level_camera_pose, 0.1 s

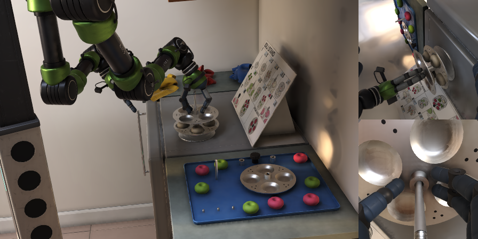R 13 751 1685, -2 100 -1, -96 -1 28, 31, tips 0 -25 145, 12 23 146, -12 23 146. L -240 718 1757, 57 35 -74, 9 87 48, 126, tips 0 75 145, 12 -74 147, -12 -74 147. Base. Camera 1704, -3 42 91, 100 7 0
R503688671498600499404499528031t500500500i500500500m500500500 L440680689557535426509587548126t500500500i500500500m500500500 B500500500

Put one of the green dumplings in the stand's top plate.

R503688671498600499404499528034t500499500i500502500m500502500
